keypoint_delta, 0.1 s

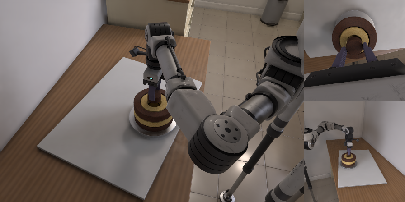R 30 575 604, 0 100 0, 34 0 94, 47. Base. Camera 732, 2 72 70, 100 -3 0

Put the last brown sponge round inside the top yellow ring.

R500508499501500505497500495 B500500500
